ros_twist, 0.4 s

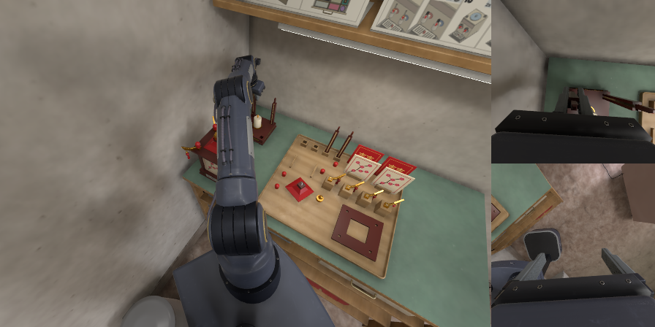R 343 -463 418, 0 0 -100, 0 -100 0, 110. L 446 792 149, 36 21 -91, 51 -86 0, 16. Base. Head 62 55. Camera 6 65 794, 27 51 -82, 88 -47 0

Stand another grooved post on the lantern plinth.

right_twist: {linear: {x: 0.000, y: 0.000, z: 0.000}, angular: {x: 0.00, y: 0.00, z: 0.00}}
right_gripper: {position: 0.110}
left_twist: {linear: {x: 0.000, y: 0.000, z: -0.021}, angular: {x: 0.00, y: 0.00, z: 0.00}}
left_gripper: {position: 0.000}
cmd_vel: {linear: {x: 0.000, y: 0.000}, angular: {z: 0.000}}
head: {pan: 0.00, tilt: 0.00}
